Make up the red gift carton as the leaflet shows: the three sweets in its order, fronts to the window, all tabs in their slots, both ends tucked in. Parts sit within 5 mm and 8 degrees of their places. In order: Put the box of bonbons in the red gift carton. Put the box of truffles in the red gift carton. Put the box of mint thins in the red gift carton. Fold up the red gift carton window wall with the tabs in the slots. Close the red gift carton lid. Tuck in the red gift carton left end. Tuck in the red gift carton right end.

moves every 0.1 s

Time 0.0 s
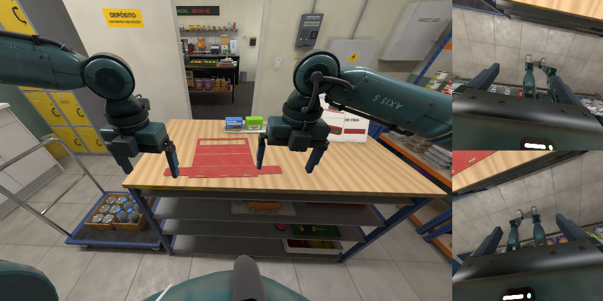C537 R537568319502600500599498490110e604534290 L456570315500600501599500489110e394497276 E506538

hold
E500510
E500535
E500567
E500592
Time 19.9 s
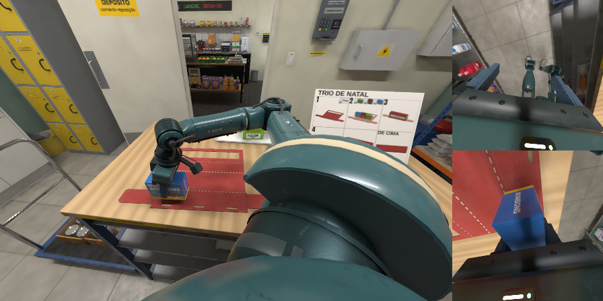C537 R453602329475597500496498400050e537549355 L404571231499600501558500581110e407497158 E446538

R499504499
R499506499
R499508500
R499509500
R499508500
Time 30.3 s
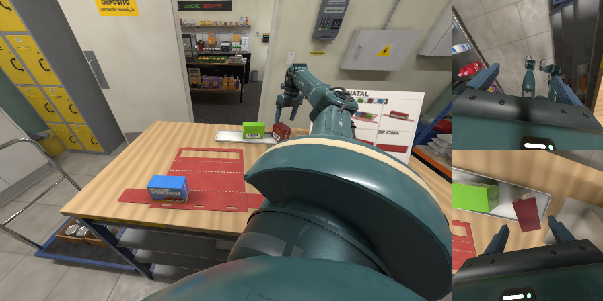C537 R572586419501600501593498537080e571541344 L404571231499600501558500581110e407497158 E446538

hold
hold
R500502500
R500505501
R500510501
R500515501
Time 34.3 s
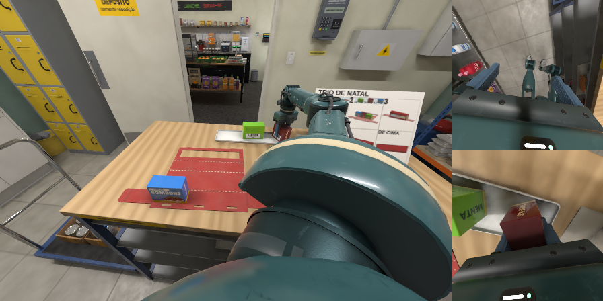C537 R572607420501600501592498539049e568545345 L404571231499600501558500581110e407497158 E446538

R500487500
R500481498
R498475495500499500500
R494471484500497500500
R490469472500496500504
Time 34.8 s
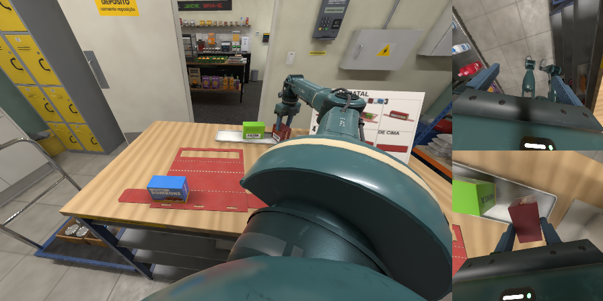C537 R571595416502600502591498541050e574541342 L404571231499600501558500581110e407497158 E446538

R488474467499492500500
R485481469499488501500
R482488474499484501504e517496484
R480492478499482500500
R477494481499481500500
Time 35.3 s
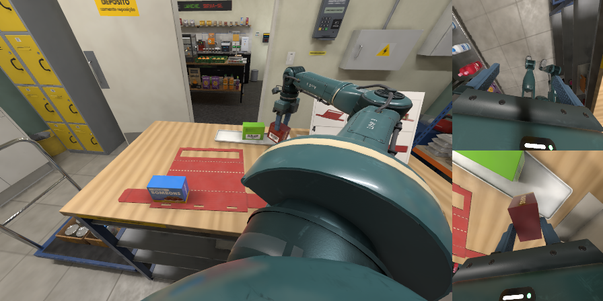C537 R562586401502600502578498563049e586537331 L404571231499600501558500581110e407497158 E446538

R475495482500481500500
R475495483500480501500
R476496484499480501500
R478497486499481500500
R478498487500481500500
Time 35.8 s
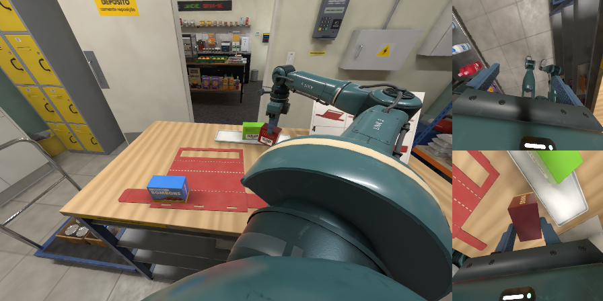C537 R550584393501600502551498586049e588535329 L404571231499600501558500581110e407497158 E446538

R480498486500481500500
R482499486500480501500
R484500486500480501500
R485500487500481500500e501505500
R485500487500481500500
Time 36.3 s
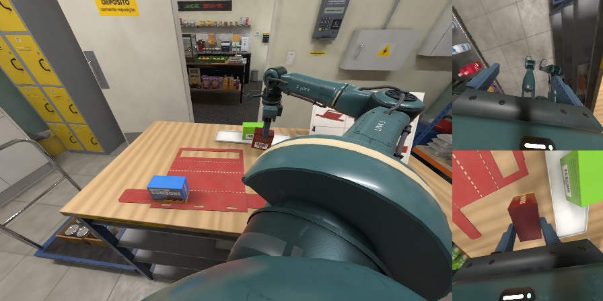C537 R541585385500600502517498598049e589536328 L404571231499600501558500581110e407498158 E446538

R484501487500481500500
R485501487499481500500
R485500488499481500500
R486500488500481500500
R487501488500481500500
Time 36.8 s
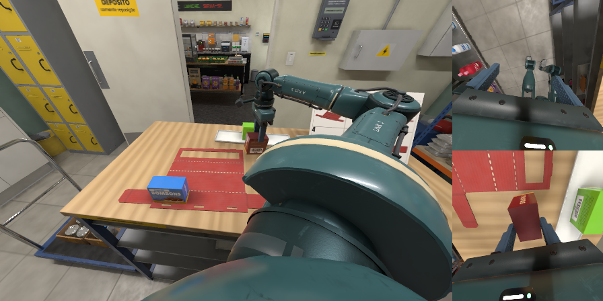C537 R533585379500600502482498598049e589537329 L404571231499600501558500581110e407497158 E446538

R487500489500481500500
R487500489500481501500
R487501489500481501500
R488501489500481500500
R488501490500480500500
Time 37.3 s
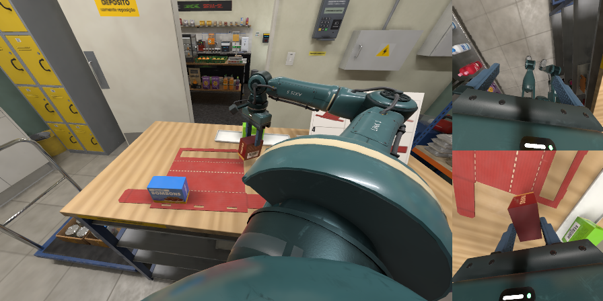C537 R527586373499600501448498586049e588537330 L404571231499600501558500581110e407497158 E446538

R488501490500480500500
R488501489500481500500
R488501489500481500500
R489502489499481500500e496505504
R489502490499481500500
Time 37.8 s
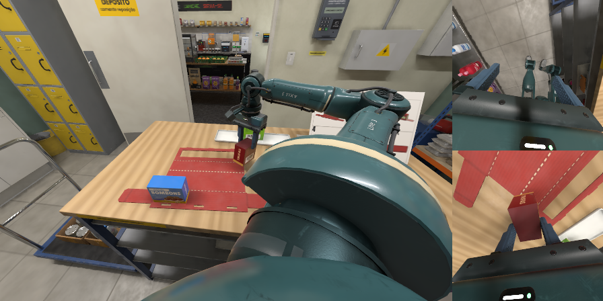C537 R521586367499600500422499562049e586536332 L404570231499600501558500581110e407497158 E446538

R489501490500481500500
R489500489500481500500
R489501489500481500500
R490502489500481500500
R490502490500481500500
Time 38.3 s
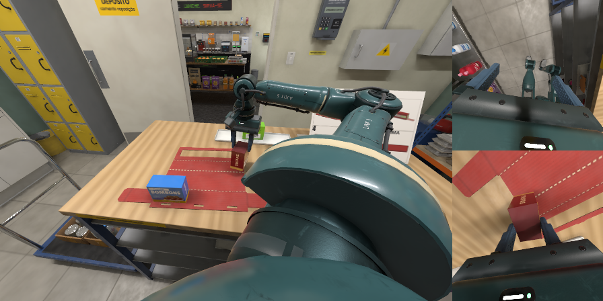C537 R515586362499600500405499531049e584537334 L404570231499600501558500581110e407497158 E446538

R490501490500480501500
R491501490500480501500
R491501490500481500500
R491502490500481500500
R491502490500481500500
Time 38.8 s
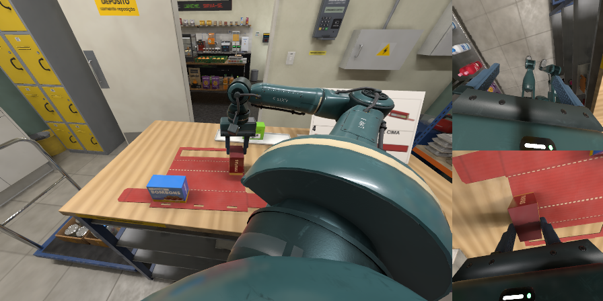C537 R511587357498600500400498495049e582538336 L404570231499600501558500581110e407497158 E446538

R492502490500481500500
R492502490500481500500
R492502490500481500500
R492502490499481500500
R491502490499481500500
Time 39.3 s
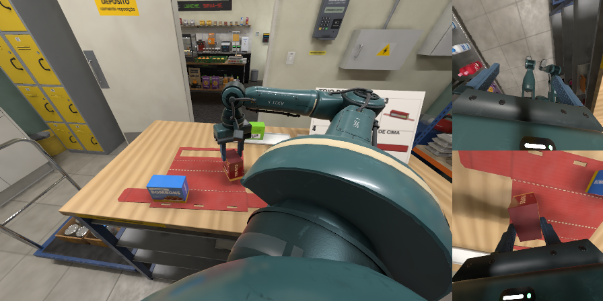C537 R506588352499600498408498461049e580539338 L404570231499600501558500581110e407497158 E446538

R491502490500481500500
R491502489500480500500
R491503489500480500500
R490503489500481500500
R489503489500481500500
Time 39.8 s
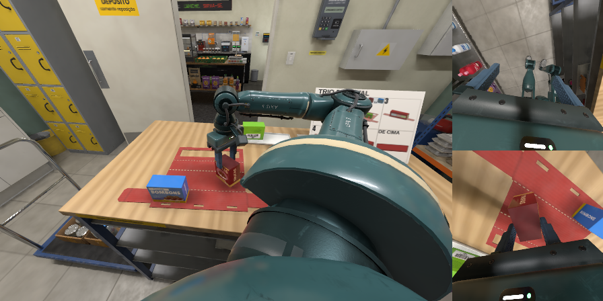C537 R501590346499600498428498431049e576540341 L404570231499600501558500581110e407497158 E446538

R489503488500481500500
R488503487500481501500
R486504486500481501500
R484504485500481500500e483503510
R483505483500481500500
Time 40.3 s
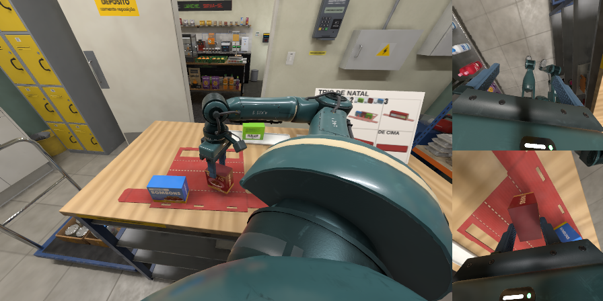C537 R494593339500600498456499410049e569544345 L404571231499600501558500581110e407498158 E446538

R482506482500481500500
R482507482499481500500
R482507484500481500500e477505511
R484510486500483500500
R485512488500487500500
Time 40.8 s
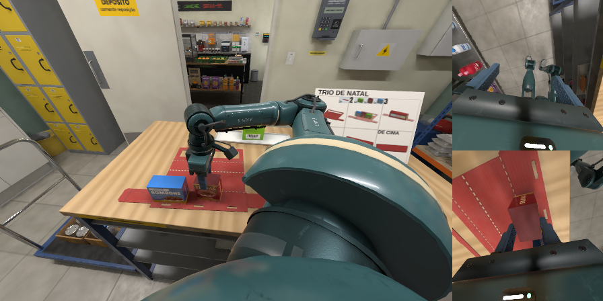C537 R484596332500600500487500401049e557546351 L404571231499600501558500581110e407497158 E446538

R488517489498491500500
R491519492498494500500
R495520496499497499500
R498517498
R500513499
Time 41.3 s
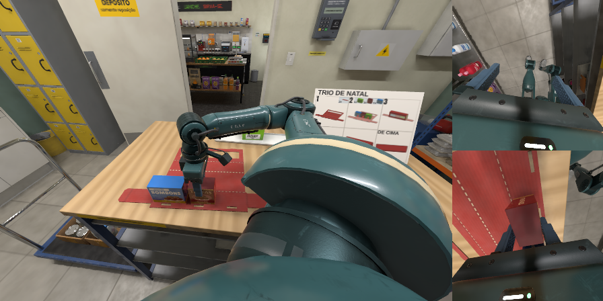C537 R481600329500600499495499400049e552548353 L404571231499600501558500581110e407497158 E446538

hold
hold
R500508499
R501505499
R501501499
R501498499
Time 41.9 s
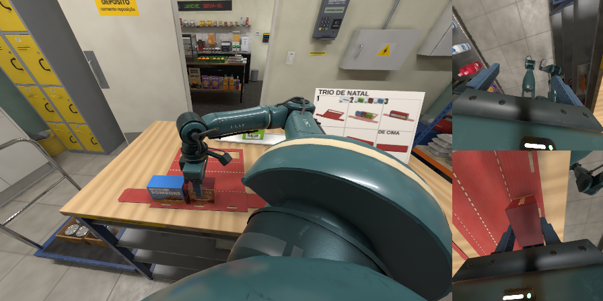C537 R481599328500600499495499400049e552548352 L404571231499600501558500581110e407497158 E446538

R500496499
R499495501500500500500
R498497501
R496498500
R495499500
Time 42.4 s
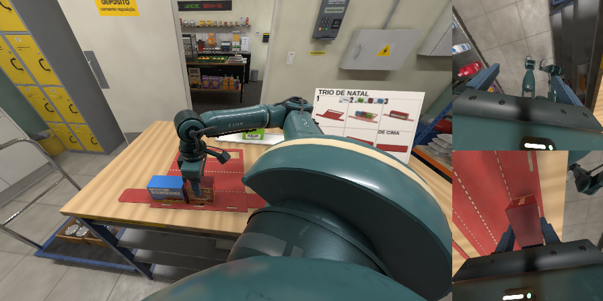C537 R480598328501600498496498400049e550548353 L404571231499600501558500581110e407497158 E446538

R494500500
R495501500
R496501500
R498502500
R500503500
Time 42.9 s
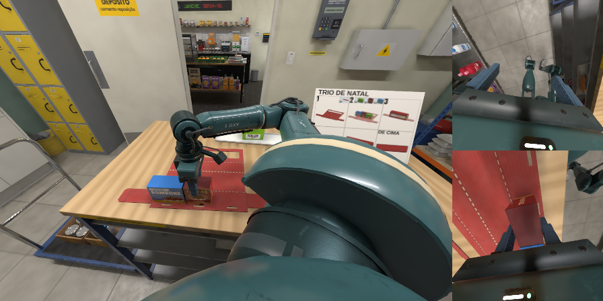C537 R478599328501600498495498400049e548549353 L404571231499600501558500581110e407497158 E446538

R500504500
R500503501
hold
hold
R500502500500500500531
hold
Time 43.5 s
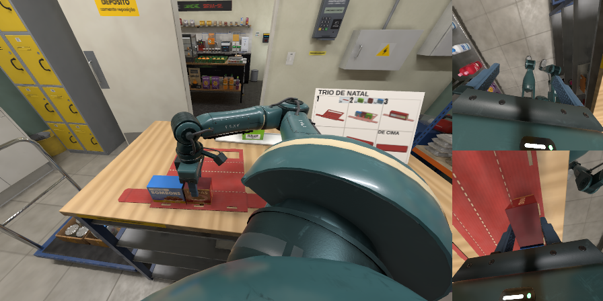C537 R478600328500600498496498400050e548549353 L404571231499600501558500581110e407497158 E446538

hold
hold
hold
hold
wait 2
R500497500
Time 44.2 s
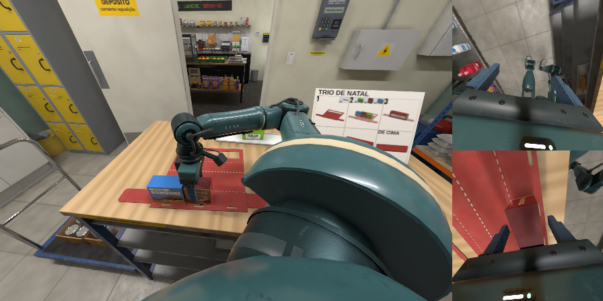C537 R478600328500600498496498400080e548549353 L404571231499600501558500581110e407497158 E446538

R500493500
R500487500
R500482500
R500480500500501500500
R501480501500504500500
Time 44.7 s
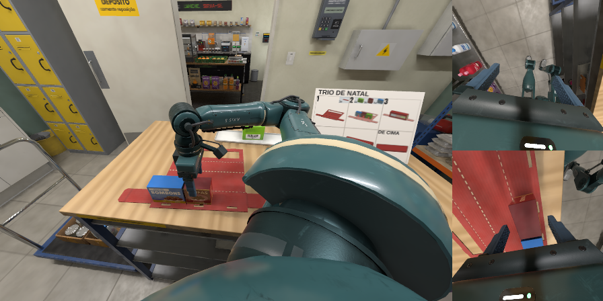C537 R478593328500600498495498400080e548548353 L404571231499600501558500581110e407497158 E446538

R503484504500510500500
R505488507500516500500
R509492511500518500500
R512493515500519500500
R514494518500519500500
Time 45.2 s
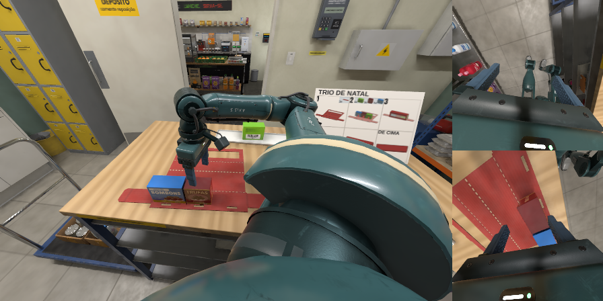C537 R482586333500600498468498405080e553545352 L404571231499600501558500581110e407497158 E446538

R515495520500519499500
R515496521500519499500
R515497521500519500500
R514497520500519500500
R513497519500519500500
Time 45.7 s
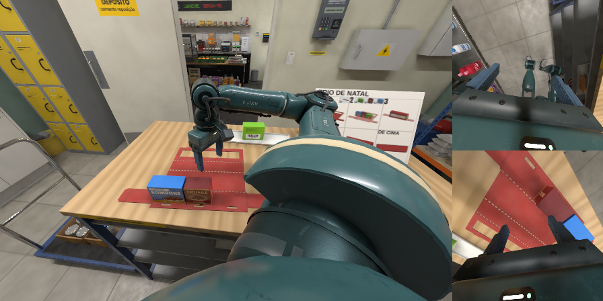C537 R489584343499600498438498422080e563543349 L404571231499600501558500581110e407497158 E446538

R512498518500519500500
R511498517500518500500
R511498517500518500500
R511498517500519500500
R510498517500519500500
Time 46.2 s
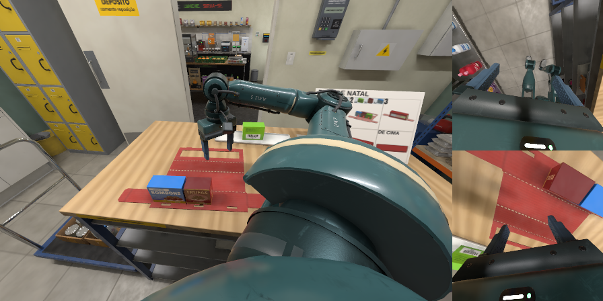C537 R495583352499600498417498445080e569542345 L404571231499600501558500581110e407497158 E446538

R510498518501519500500
R510499518501519499500
R510499519500519499500
R510499519500519500500
R510499519500519500500
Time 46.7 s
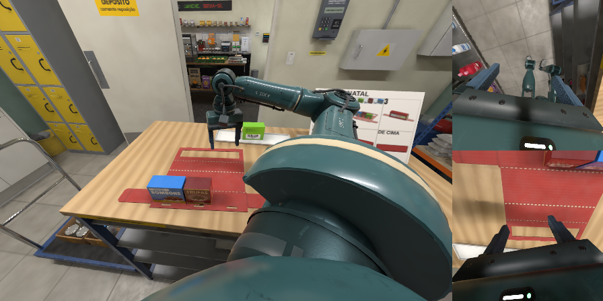C537 R501582362499600499402498481080e572541344 L404571231499600501558500581110e407497158 E446538

R510499519500518500500
R510499520500518500500
R511499520501519500500
R511499519501519500500
R511499519500519500500
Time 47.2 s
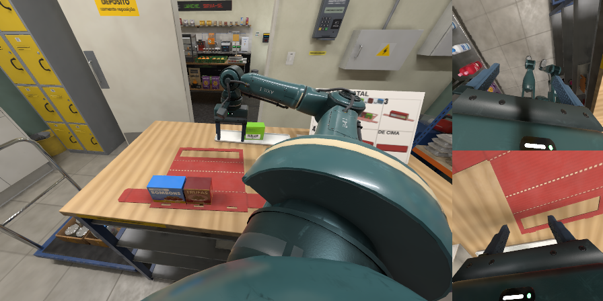C537 R506582371498600500401498512080e574541342 L404571231499600501558500581110e407497158 E446538

R511499519500519500500
R511500520500519500500
R511500520500519500500
R512500520500519500500
R512500520500519499500
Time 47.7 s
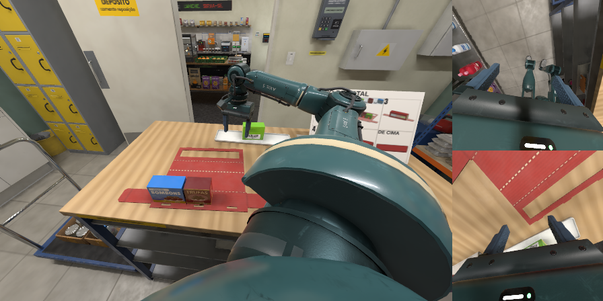C537 R512582382498600500413498549080e574541342 L404571231499600501558500581110e407497158 E446538

R512500520501519499500
R512500520501518500500
R512500520500518500500
R513501521500519500500
R513501521500519500500
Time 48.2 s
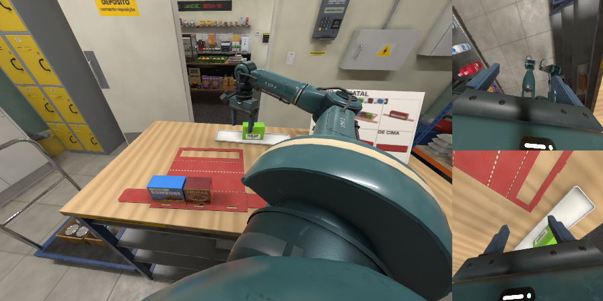C537 R519582393499600500434499575080e572541343 L404571231499600501558500581110e407497158 E446538

R513501521501519500500
R513501522501519500500
R513501522500519500500
R513501523500519500500
R514501524500519500500
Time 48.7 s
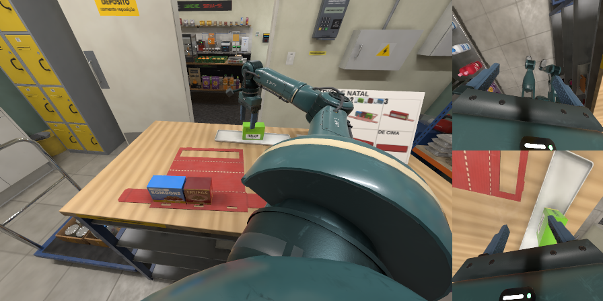C537 R526582405499600501465499594080e568542346 L404571231499600501558500581110e407497158 E446538

R515502524500517499500
R515503525501516499500e486499507
R515505527501514500500
R515506528501511500500
R513507525500508500500
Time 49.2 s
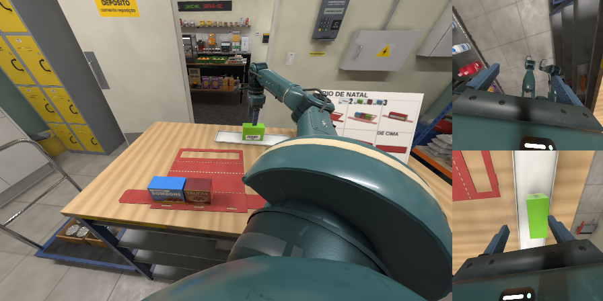C537 R533586419499600501492499600080e559544350 L404572231499600501558500581110e406498158 E446538

R510506520501506500500
R507504513501504499500
R505502508501503499500
R503501504
hold
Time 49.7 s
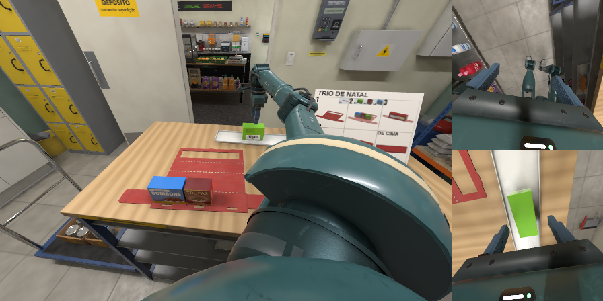C537 R537587425500600502500498600080e551544353 L404572231499600501558500581110e407497158 E446538

hold
hold
R499502500
R499505501
R500510500
R500516499500501500500
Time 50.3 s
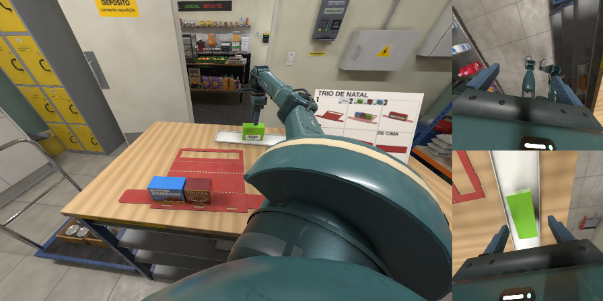C537 R537590425500600502499498600080e552545353 L404572231499600501558500581110e407497158 E446538

R500522499
R500526499500502500500
R500528498500502500500
R500528498500502500500
R500523499
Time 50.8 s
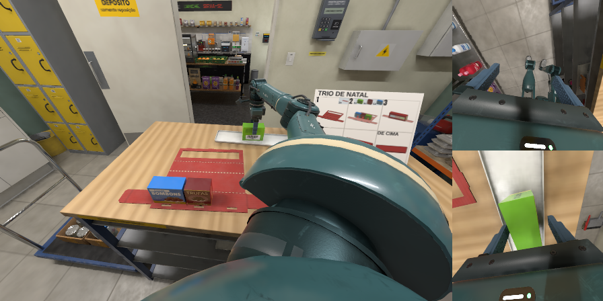C537 R537603424500600502502498600080e554549352 L404572231499600501558500581110e407497158 E446538

R499518499500501501500
R500512499
R500508499
hold
R500501500
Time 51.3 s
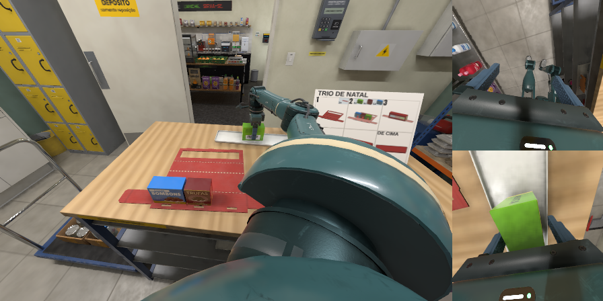C537 R537609424499600502503498600080e554551351 L404572231499600501558500581110e407497158 E446538

hold
hold
R500500500500500500460
R500500500500500500460
R500500500500500500460
R500500500500500500460
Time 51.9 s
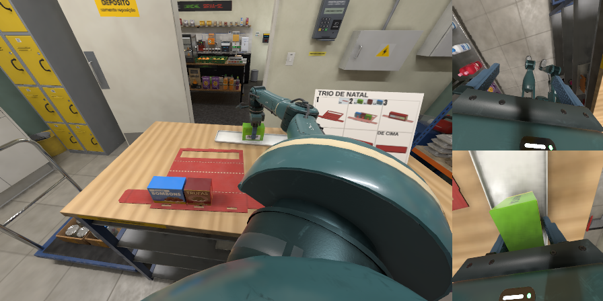C537 R537609424499600502503498600057e554551351 L404572231499600501558500581110e407497158 E446538

R500500500500500500460
R500500500500500500460
R500500500500500500490
R500500500500500500490
R500500500500500500490
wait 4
R500499500
R500497500
R500495500
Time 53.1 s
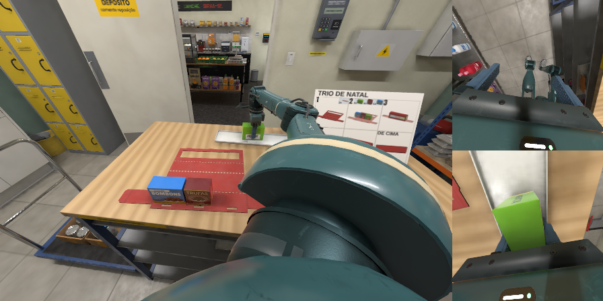C537 R537609424499600502503498600049e554551351 L404572231499600501558500581110e407497158 E446538

R500492500
R500486500
R499480499
R496473491500496500500
R493469483500492500500
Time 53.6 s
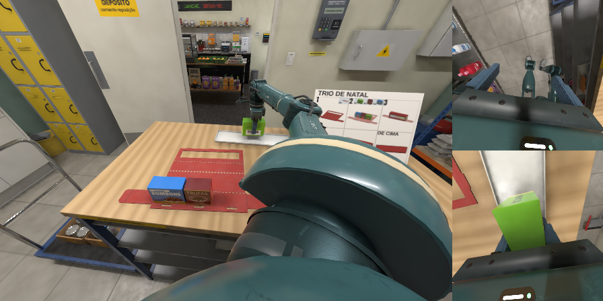C537 R536602423499600502503498600049e557548351 L404572231499600501558500581110e407497158 E446538

R491471475500488500500
R489477470499486500500
R490486471499484500500
R492492475499483500500
R493496477499482500500
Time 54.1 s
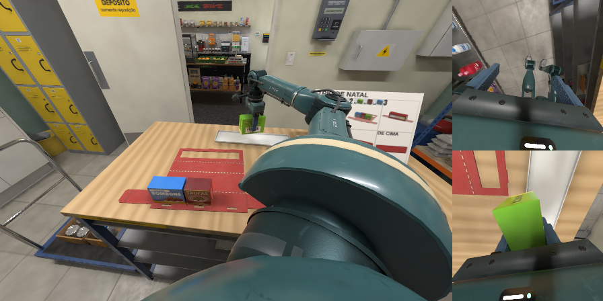C537 R531590409500600502475498597049e569543345 L404572231499600501558500581110e407497158 E446538

R493497479499482500500
R493497480500481500500
R493497481500482500500
R494498482499482500500
R494498483499482501500
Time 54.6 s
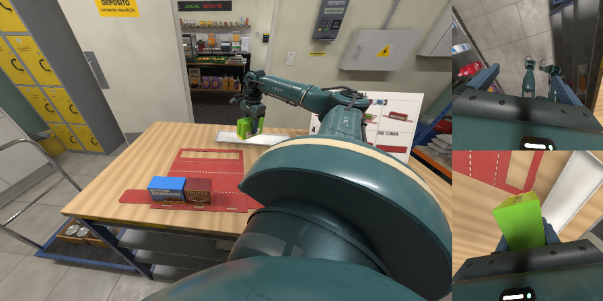C537 R528589399499600502448498585049e575540341 L404572231499600501558500581110e407497158 E446538

R494498484500482501500
R495498484500482500500
R495498484500482500500
R495498485500482500500
R495499485500482500500
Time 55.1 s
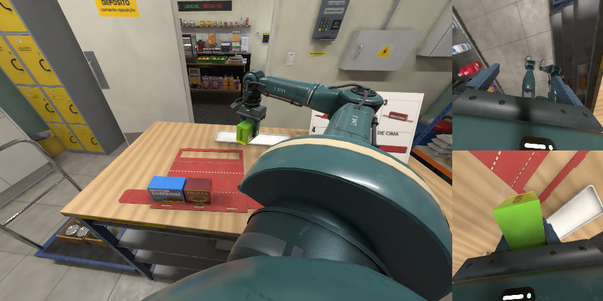C537 R525588390498600501420498561049e579537338 L404572231499600501558500581110e407497158 E446538

R496499484499482500500
R496499484499482500500
R496499484500482500500
R497499484500482500500
R497499483500483500500e506500495
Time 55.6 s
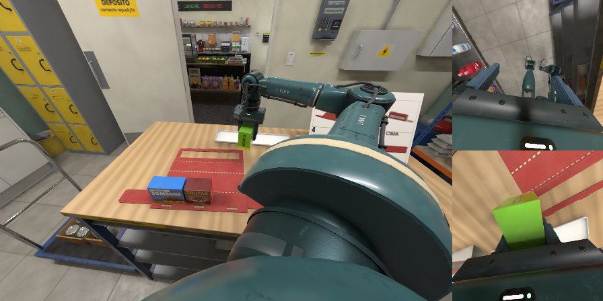C537 R524588382499600500405499531049e582535336 L404572231499600501558500581110e407497158 E446538

R496499483500483500500
R496499483500482500500
R497500483499482500500
R497500484499482500500
R497500484500482500500
